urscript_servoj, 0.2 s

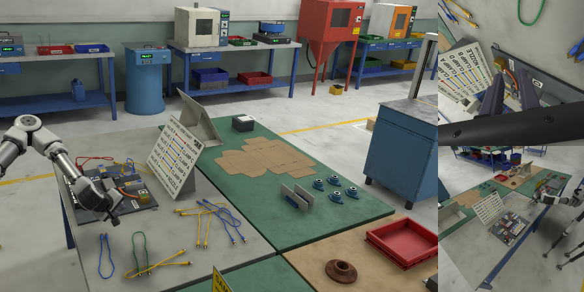R joints -68 106 107 133 -48 -91 -8, 688 159 156, 46 58 -68, -71 -22 -67, 21. Torso joints 682. Base. Camera 574 -1074 1003, 34 84 -43, 93 -35 5
servoj([-1.1785, 1.8416, 1.8714, 2.3217, -0.8408, -1.5882, -0.1479])
rq_move(207)
set_torso([0.682])
set_base([0.000, 0.000, 0.0000])

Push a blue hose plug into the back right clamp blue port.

servoj([-1.1094, 1.8797, 1.9230, 2.3073, -0.8933, -1.6358, -0.0728])
set_torso([0.681])
